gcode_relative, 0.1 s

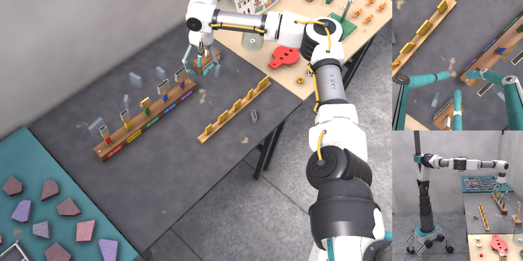R 380 -745 175, 3 3 -100, 90 -43 1, 35, tips 0 -24 199, 21 12 199, -21 12 199. Base. Camera 307 160 1188, 5 -53 -84, -100 -10 0

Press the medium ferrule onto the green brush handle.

G91 G1 X-27.0 Y8.9 Z-0.9 A-0.1 B0.0 C3.9 S34.6
M100 (base) 0.0 0.1 0.0
